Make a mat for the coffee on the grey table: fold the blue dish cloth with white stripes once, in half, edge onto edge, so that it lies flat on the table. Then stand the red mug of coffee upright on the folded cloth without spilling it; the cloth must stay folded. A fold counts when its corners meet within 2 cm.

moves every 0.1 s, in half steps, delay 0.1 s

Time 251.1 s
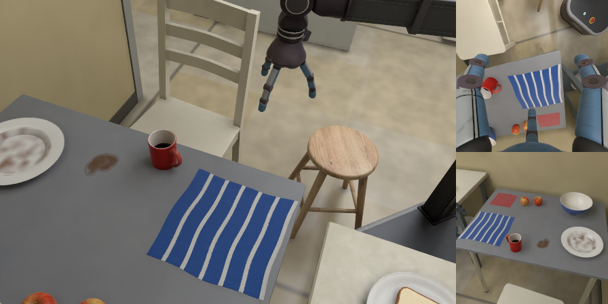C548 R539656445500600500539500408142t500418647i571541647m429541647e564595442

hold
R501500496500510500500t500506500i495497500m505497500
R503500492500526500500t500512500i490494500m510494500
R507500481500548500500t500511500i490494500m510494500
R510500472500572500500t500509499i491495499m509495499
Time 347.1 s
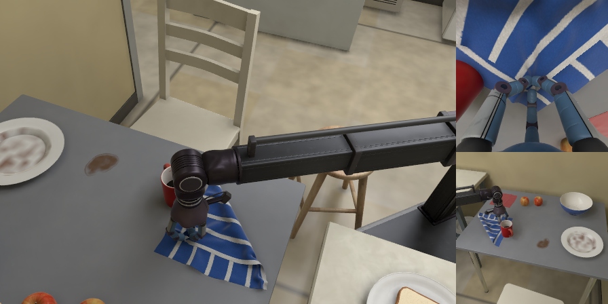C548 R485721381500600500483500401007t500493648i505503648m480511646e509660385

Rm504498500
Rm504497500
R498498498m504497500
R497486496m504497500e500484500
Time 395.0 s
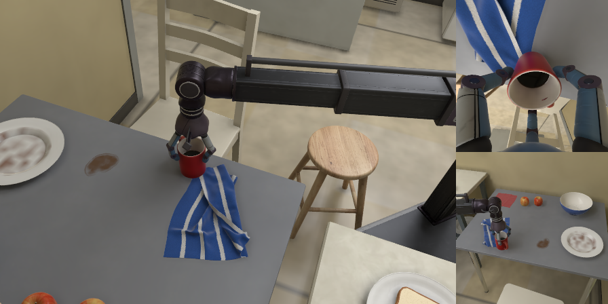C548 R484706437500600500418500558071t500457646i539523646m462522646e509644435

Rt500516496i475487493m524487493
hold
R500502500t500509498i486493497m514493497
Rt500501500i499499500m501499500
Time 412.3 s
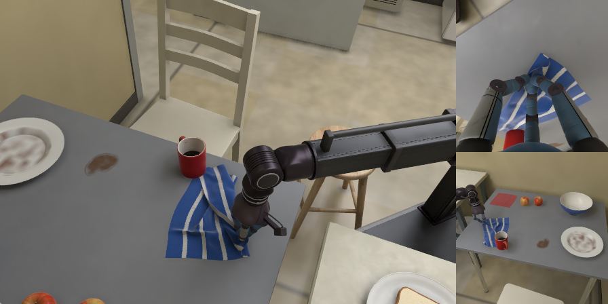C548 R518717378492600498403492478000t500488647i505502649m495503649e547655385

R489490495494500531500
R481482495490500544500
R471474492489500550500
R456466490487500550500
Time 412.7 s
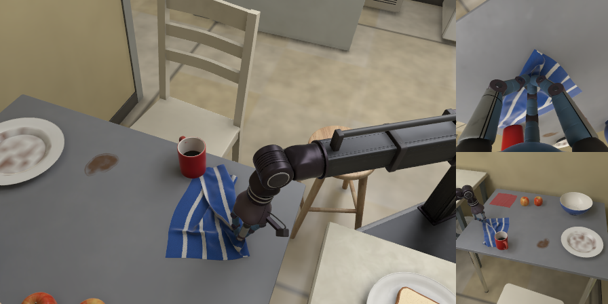C548 R515715378477597495405476478000t500488647i505502649m495503649e553655386

R446460487489498550500
R435458485494490545500
R429462484502482540500
R421470485508476531500
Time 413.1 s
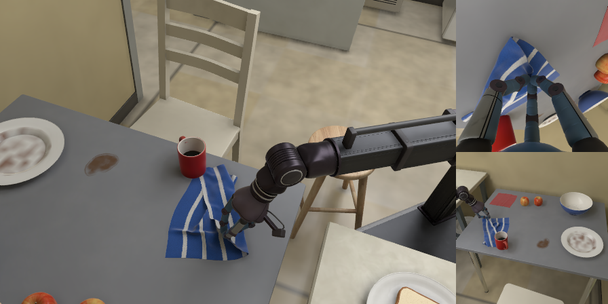C548 R506709375453588489415452478000t500488647i505502649m495503649e559655388

R417480485513472522500i473485479
R413492488518470512500
R412504488520470501500
R412516490521470491500
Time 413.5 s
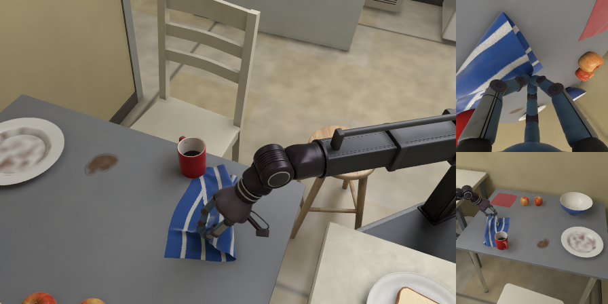C548 R493706373445582487426445462000t500488647i505502649m495503650e553655387

R414524492522470481500
R419532495522472473500
R427536496521474465500
R441536498518480457500
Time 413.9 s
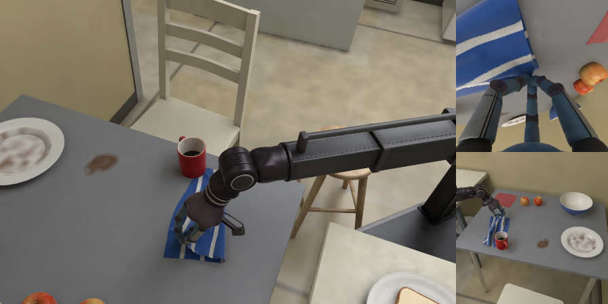C548 R480710372455589490428458445000t500488647i505502649m495503650e534655384

R453534498517484451500
R467528498515490449500
R478520499513494450500
R488512498510496454500
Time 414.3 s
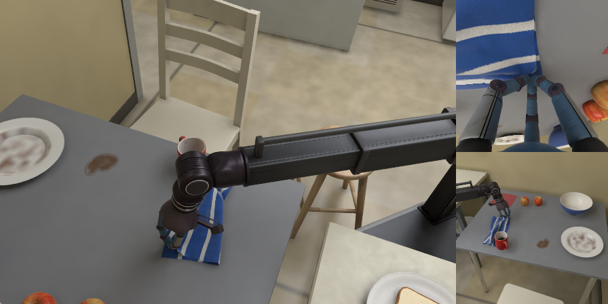C548 R473716372480598496426482436000t500488647i505502649m495503649e512655380

R494506499509498462500
hold
hold
hold
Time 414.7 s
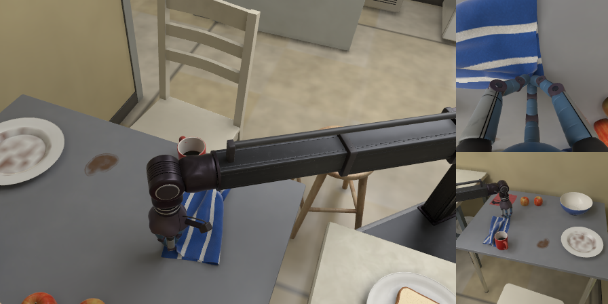C548 R473717372499600500425499434000t500488647i505502649m495503649e498655377

hold
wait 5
R499500496
R499500492
hold
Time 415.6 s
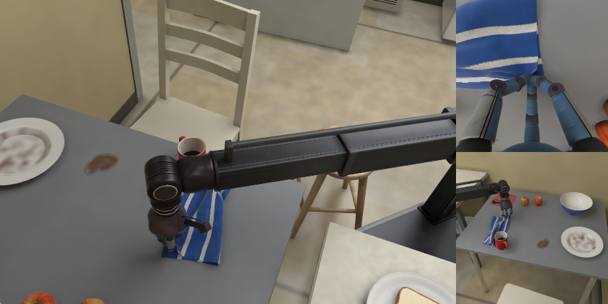C548 R473717371500600500425500434000t500488647i505502649m495503649e497655377

hold
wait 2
R500504500
R500512500e498512500
R500518500e498520500
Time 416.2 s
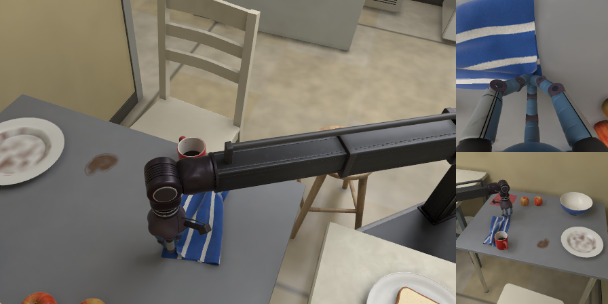C548 R473717371500600500425500434000t500488647i505502649m495503649e497655376

R500518500e498518500
hold
hold
hold
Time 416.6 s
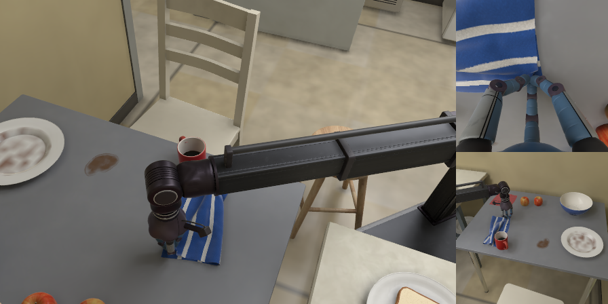C548 R473720371500600500425500434000t500488647i505502649m495503649e497658376

hold
Rt500518490i474486480m527485479
Rt500509494i486493488m515491487
Rt500494498i506504496m495503495
Rt500485500i518511498m482510498
Rt500483501i520513499m480512499
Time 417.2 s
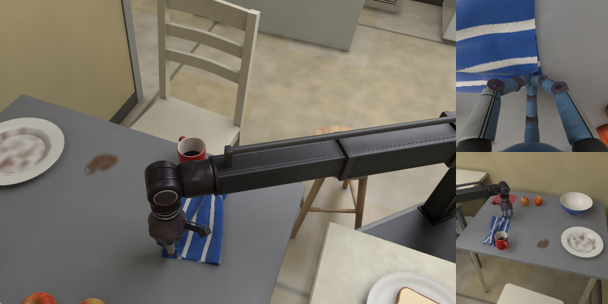C548 R473720371500600500425500434004t500486645i507503646m493504646e497658376

Rt500489501i516510501m484509501
Ri507505500m493504500
Ri502501500
Rt500501500
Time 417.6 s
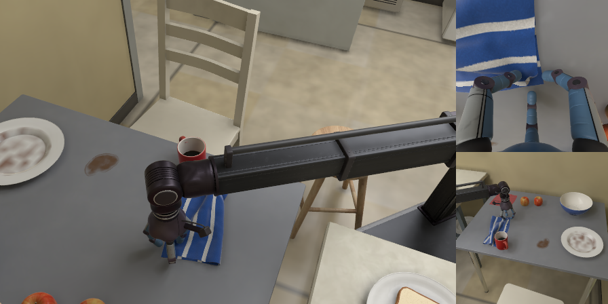C548 R473720371500600500425500434040t500472647i524514646m475514646e497658376

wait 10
R500506500
R500510500
R500510500
hold
hold
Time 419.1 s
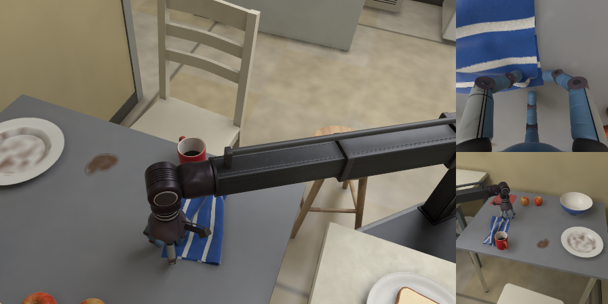C548 R473721371500600500425500434040t500472647i524514646m475514646e497659376

hold
R491502493
R484502486
R479502481
R477500479
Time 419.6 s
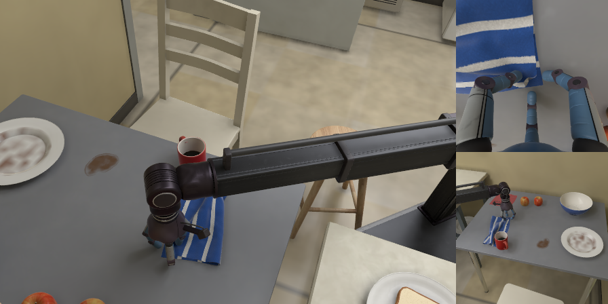C548 R472721370500600500425500434040t500472647i524514646m475514646e496659375

R477500479
R477500479
R477500479
R477500481
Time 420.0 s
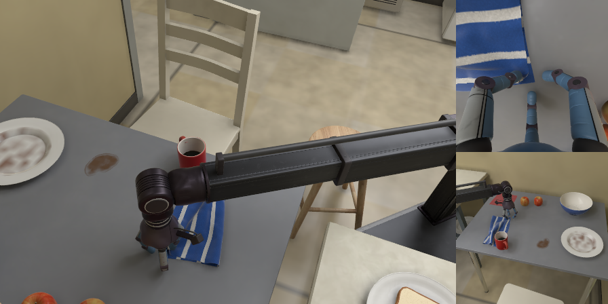C548 R468721367500600500425500434040t500472647i524514646m475514646e493660372

R484500484
R491500491
hold
hold
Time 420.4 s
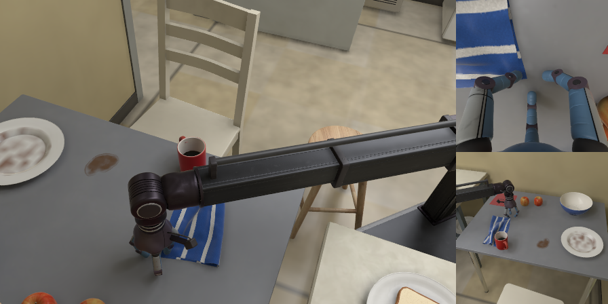C548 R465721364500600500425500434040t500472647i524514646m475514646e490660370

hold
R500494500
R500480500e498482500
R500464500e498464500
R500448500e498452500
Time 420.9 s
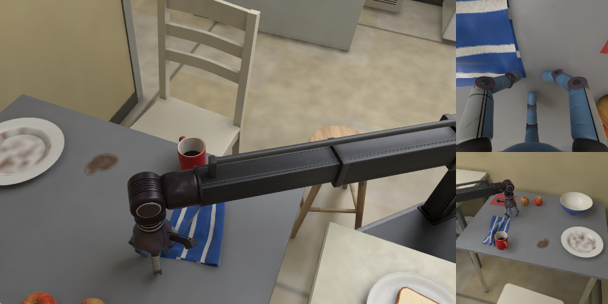C548 R465720364500600500425500434040t500472647i524514646m475514646e490659370

R500446500e498446500
R500454500e498454500
hold
hold
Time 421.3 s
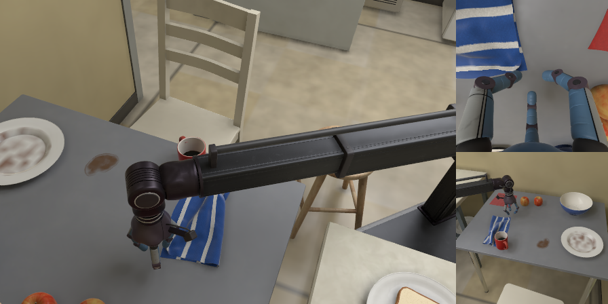C548 R465712364500600500425500434040t500472647i524514646m475514646e490651370

hold
hold
Rt500494500i497498500m503498500
Rt500489500i495497501m505498501
Rt500489500m505498501
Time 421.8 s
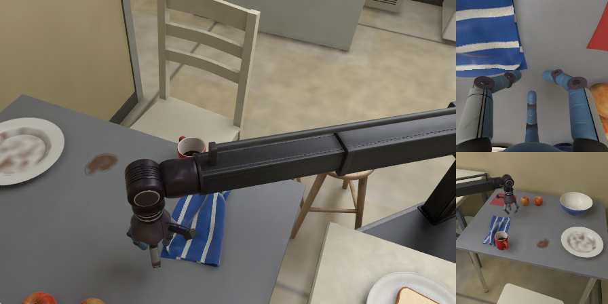C548 R465711364500600500425500434040t500467647i522513647m477513647e490650370

Rt500490500i495497501m505497501
Ri494497499m506496499
Ri495497499m505497499
hold
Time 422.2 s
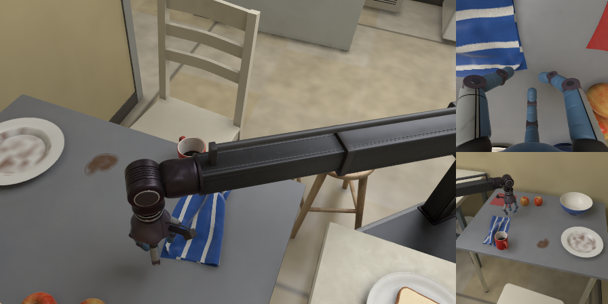C548 R465711364500600500425500434037t500457647i516509647m484509647e490650370

hold
hold
R512500516500508500500
R527500535500518500500
R549500562500534500500
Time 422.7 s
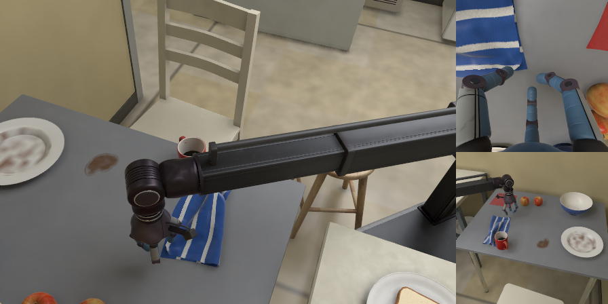C548 R466711365500600500423500436035t500457647i515508646m485509647e491650372

R566498584500544500500
R576500598500552500500
R581500604500556500500
R583500606500556500500
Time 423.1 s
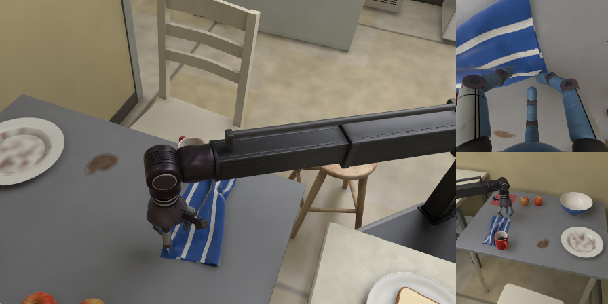C548 R476711378500600500411500455035t500457647i515508646m485509647e502650384

R584500608500556498500
R585498605500556498500
R583500606500558500500
R585500605500558500500
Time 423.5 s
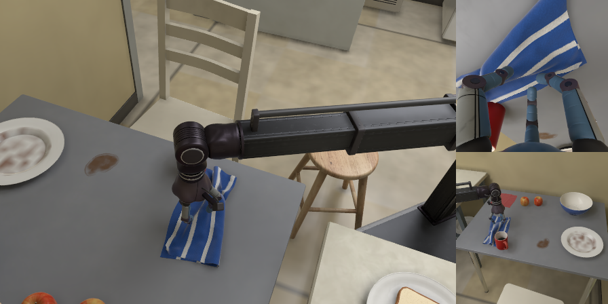C548 R487711392500600500402500481035t500457647i515508646m485509647e512650396

R584500608500556500500
R584500608500556500500
R581500604500554500500
R571498589500548500500
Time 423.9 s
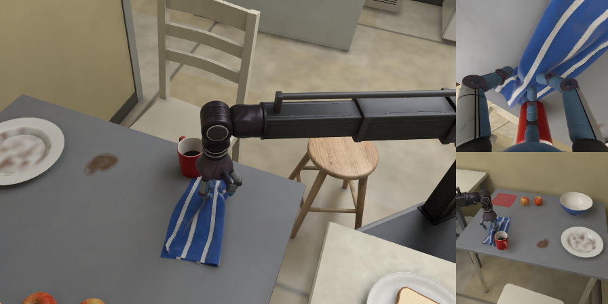C548 R500711409500600500401500512035t500457647i515508646m485509647e526650411

R558498571500538500500
R536500543502524498500
R519500524
hold
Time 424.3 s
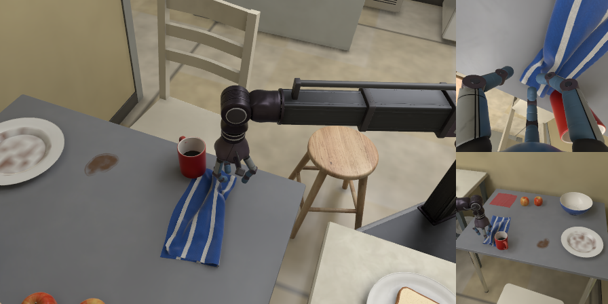C548 R510711421500600500406500534035t500457647i515508646m485509647e536649422

R501500504500502500500
R500500500
hold
R500500500
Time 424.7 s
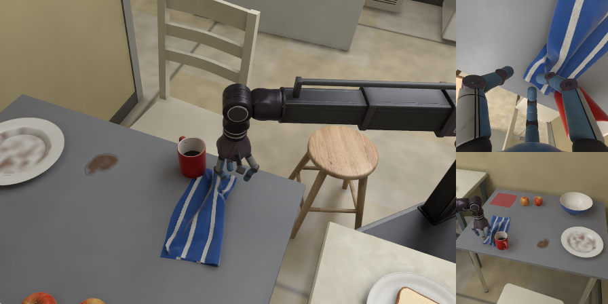C548 R511711423500600500407500536035t500457647i515508646m485509647e536649423

R494500503
R491500505
R491500505
hold
R498500502
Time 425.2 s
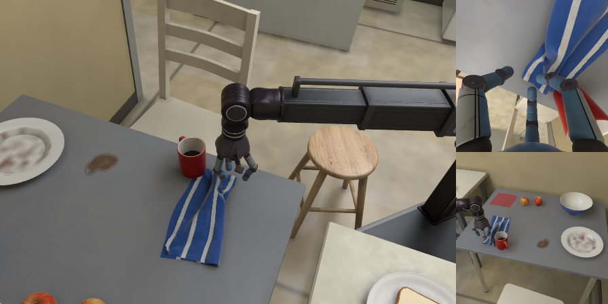C548 R510711423500600500407500536035t500457647i515508646m485509647e535649423

hold
hold
R500506500
R500518500e500518500
R500536500e500536500
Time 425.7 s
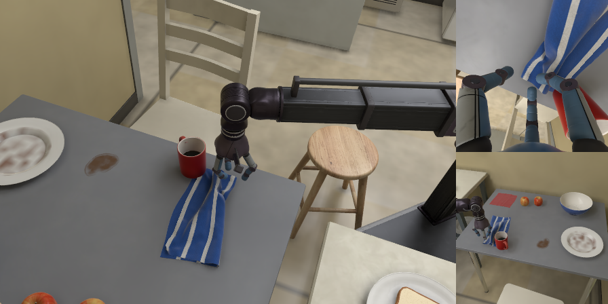C548 R510711424500600500407500536035t500457647i515508646m485509647e535650423

R500552500e500548500
R500558500e500558500
R500550500e500550500
hold
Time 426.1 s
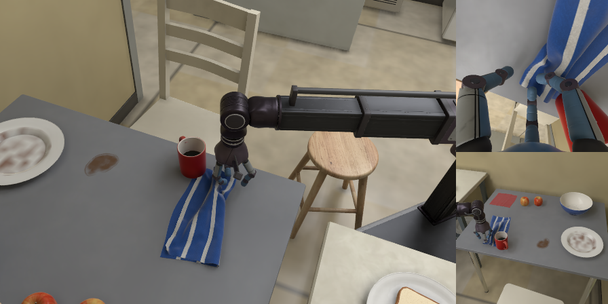C548 R510719424500600500407500536035t500457647i515508646m485509647e535656423

hold
R500504500
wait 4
R500502500
hold
hold
hold
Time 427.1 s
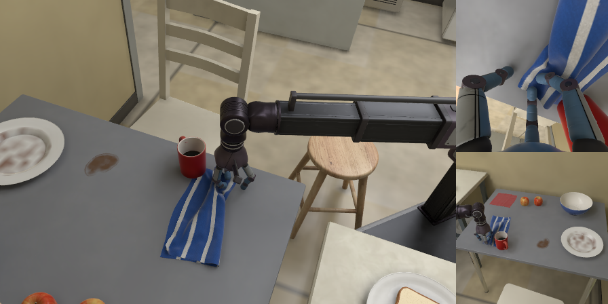C548 R510722424500600500407500536035t500457647i515508646m485509646e535660423

R507502495
R517502492
R525500489
R529500488
R529500488
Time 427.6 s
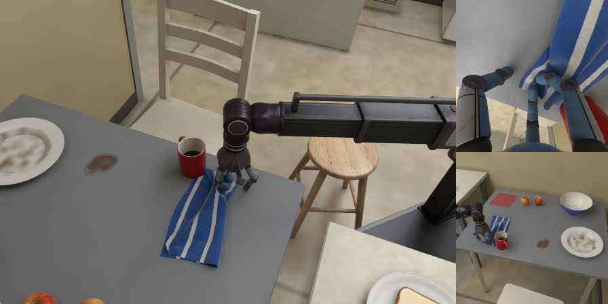C548 R512722423500600500407500536034t500457647i514509646m487510646e537660423

R529500490
R529500490
R529502490
hold
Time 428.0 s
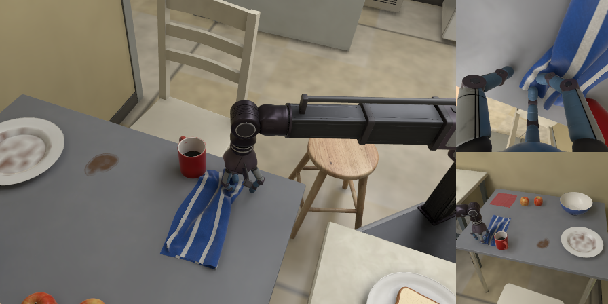C548 R516722421500600500407500536035t500457647i514509646m486510646e541660421

R514500496
hold
hold
R502500500
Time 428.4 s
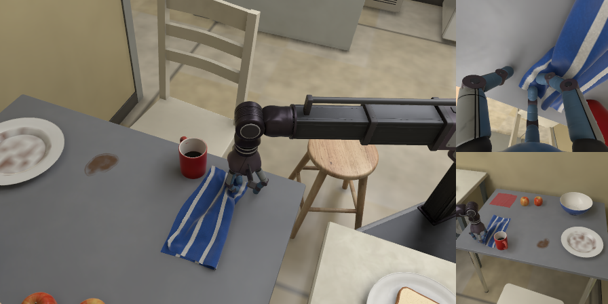C548 R518722420500600500407500536034t500457647i514509646m487509646e544660420

hold
hold
R500490500e500490500
R500474500e500474500
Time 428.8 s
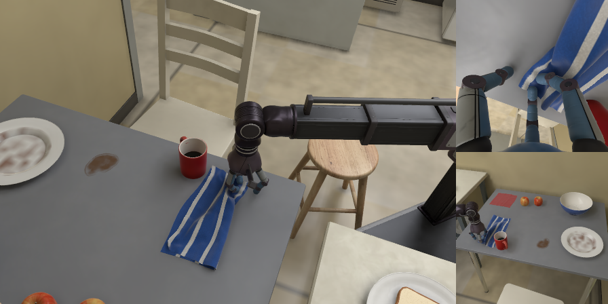C548 R519721420500600500407500536034t500457647i514508646m486509646e544660420

R500456500e500458500
R500442500e500446500
R500442500e500442500
R500454500e500454500
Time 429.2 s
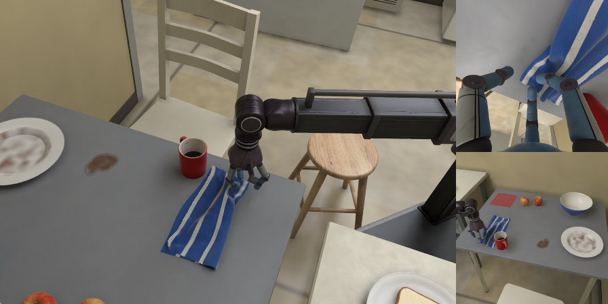C548 R519715420500600500407500536035t500457647i515508646m485509646e544655420

R500472500
hold
hold
hold
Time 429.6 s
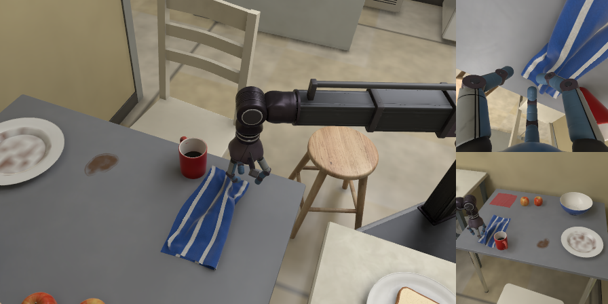C548 R519711420500600500407500536035t500457647i515508646m485509646e544649420

Rt500503500i504502500m495502500
Rt500505500i505503499m495502499
Rt500505500i506503500m495503499
Ri507504501m494503500
Ri508505502m493504501
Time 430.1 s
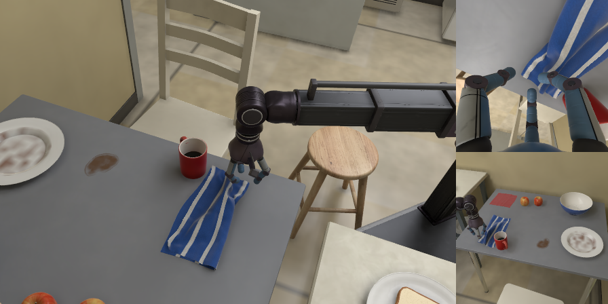C548 R519711420500600500407500536038t500461647i519511646m481511646e544649420

Ri508505501m493504501
Ri507504501m493504501
Ri507504500m493504500
Ri507504500m494504500
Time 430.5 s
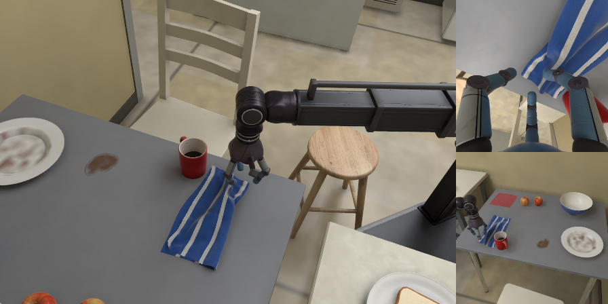C548 R519711420500600500407500536050t500462647i527516647m474515647e544649420

Ri507504500
Ri508504500
Ri508504500
Ri508504499
